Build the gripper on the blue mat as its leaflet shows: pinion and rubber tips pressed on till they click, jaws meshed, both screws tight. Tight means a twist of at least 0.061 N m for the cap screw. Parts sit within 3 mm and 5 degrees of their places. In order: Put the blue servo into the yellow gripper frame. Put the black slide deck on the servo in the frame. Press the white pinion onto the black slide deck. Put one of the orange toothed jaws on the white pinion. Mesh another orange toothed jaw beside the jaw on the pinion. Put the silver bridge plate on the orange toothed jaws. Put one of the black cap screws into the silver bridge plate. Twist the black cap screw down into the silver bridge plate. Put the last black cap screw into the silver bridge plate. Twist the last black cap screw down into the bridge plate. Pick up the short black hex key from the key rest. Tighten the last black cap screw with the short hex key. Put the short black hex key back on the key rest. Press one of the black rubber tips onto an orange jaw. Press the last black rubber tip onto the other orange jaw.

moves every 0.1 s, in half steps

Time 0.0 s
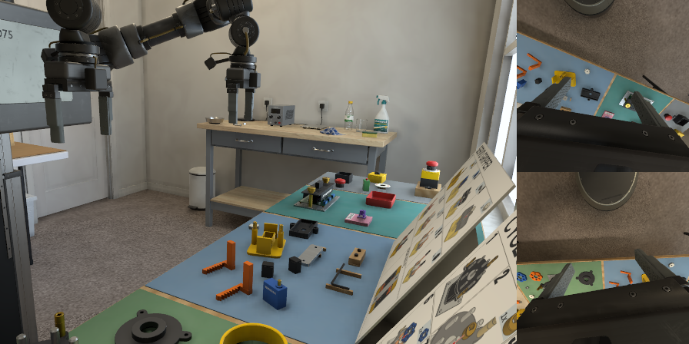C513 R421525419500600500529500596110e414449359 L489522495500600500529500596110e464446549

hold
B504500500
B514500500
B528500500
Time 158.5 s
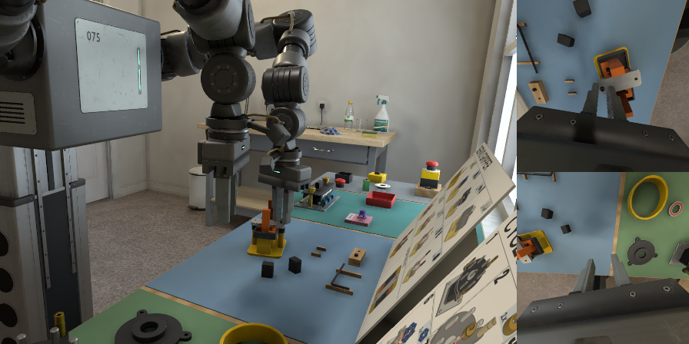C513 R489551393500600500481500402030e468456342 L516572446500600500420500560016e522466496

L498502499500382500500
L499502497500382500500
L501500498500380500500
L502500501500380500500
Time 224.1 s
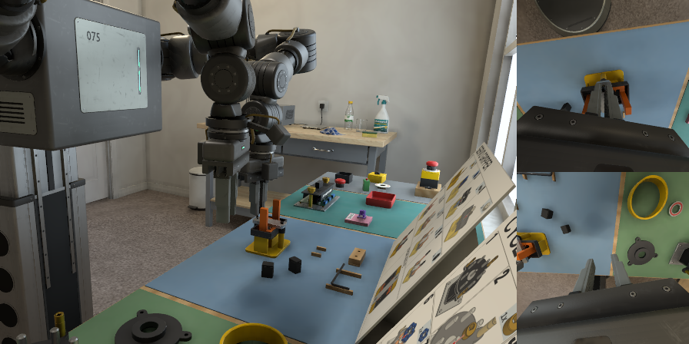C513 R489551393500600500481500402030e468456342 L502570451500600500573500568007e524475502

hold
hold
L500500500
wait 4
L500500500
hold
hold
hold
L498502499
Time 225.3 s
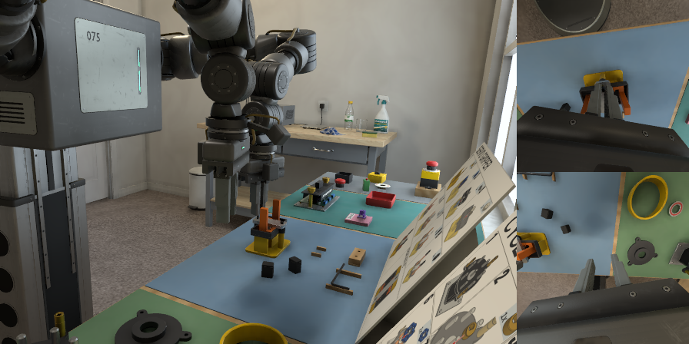C513 R489551393500600500481500402030e468456342 L502570452500600500573500568007e524476502

hold
L500504500
hold
L501504503
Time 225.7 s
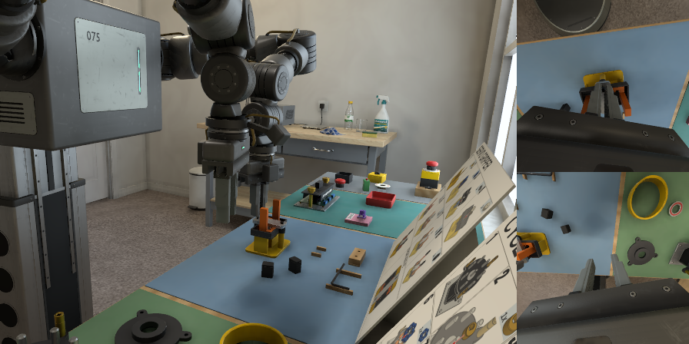C513 R489551393500600500481500402030e468456342 L502570451500600500573500568007e524476502

hold
hold
hold
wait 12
L500502500
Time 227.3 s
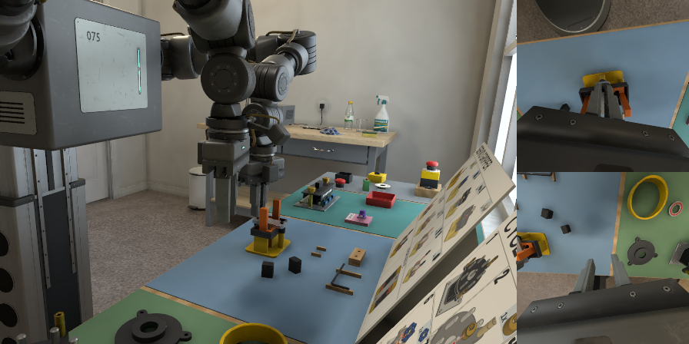C513 R489551393500600500481500402030e468456342 L502571452500600500573500568007e524476502

hold
L500504500
L500504500
L501504498
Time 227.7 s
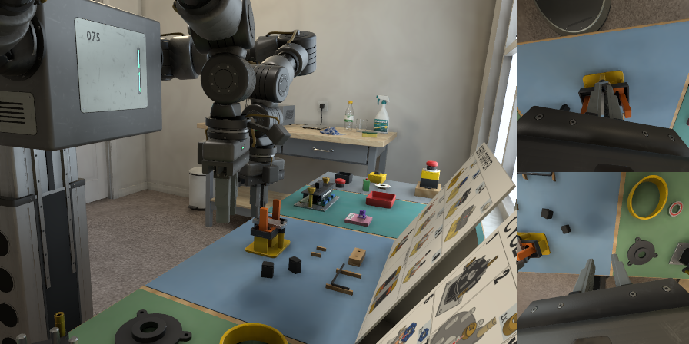C513 R489551393500600500481500402030e468456342 L503571452500600500573500568007e524477502

L501504498
L501504498
L498504499
hold
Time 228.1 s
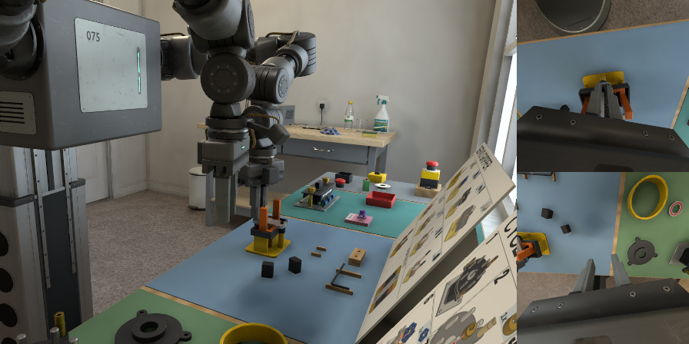C513 R489551393500600500481500402030e468456342 L502572452500600500573500568007e524477502

hold
hold
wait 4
L501504498500520500500
L501504498500546500500e501492498
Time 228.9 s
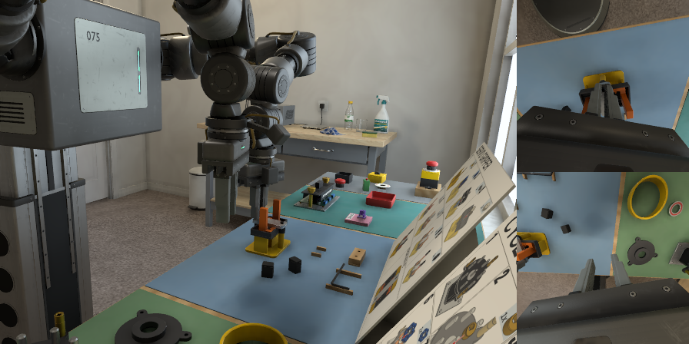C513 R489551393500600500481500402030e468456342 L502572452500600500578500562007e524477502

L501504498500576500500
L499504497500598500500
L499504497500612500500e500488496
L501504498500616500500
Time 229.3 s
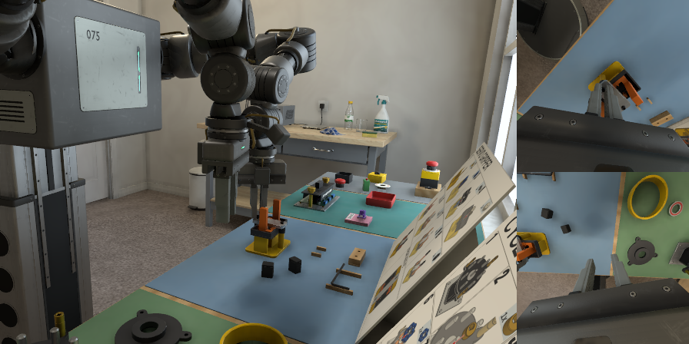C513 R489551393500600500481500402030e468456342 L502572452500600500600500504007e524475501

L501504498500616500500
L501504498500616500500e498486495
L500504500500614500500
L500504500500616500500
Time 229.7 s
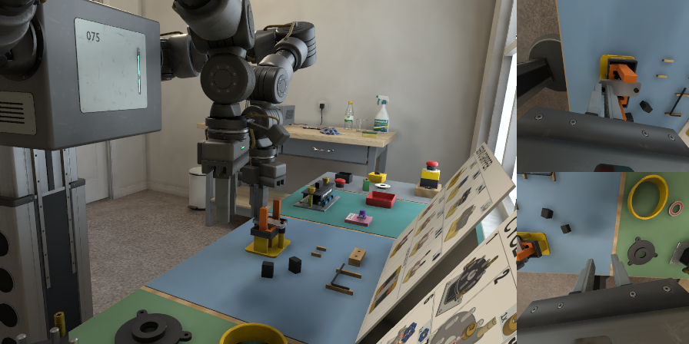C513 R489551393500600500481500402030e468456342 L503572452500600500569500428007e523472500

L500502500500614500500
L500502500500616500500e497486492
L500504500500614500500
L500504500500614500500
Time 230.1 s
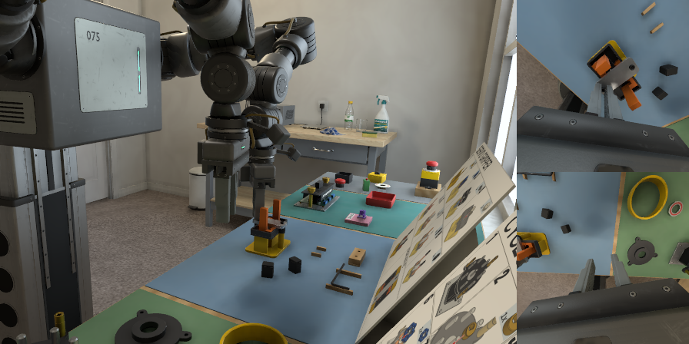C513 R489551393500600500481500402030e468456342 L503572451500600500510500401007e523470499

L500504500500614500500e498486495
L500504500500616500500
L500504500500616500500
L500504500500616500500e495488491
